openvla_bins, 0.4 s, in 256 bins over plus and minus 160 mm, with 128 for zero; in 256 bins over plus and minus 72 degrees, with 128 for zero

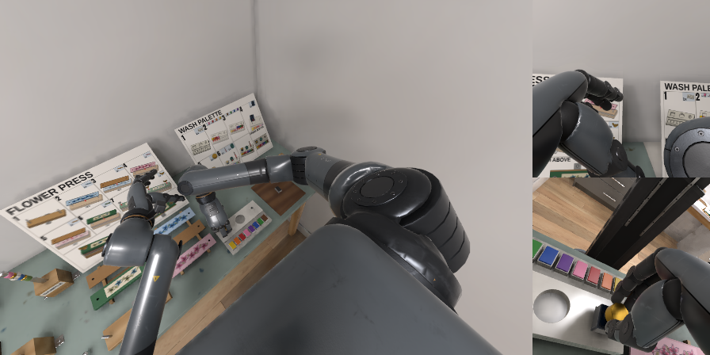R -158 182 699, 0 61 80, 47 70 -53, 19, tips 16 28 123, 25 64 124, 6 64 124, -14 43 57. L -306 28 561, 24 -18 95, 79 60 -8, 96, tips 17 13 122, 29 -106 123, 6 -107 125, -18 -107 121. Base. Camera 1535, 0 -61 -79

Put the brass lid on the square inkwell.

128 130 131 128 128 128 12 128 128 128 128 128 128 128 128 128 128 128 128 128 128 128 128 128 128 255 128 128 128 128 128 128 128 128 128 128 128 128 128 128 128
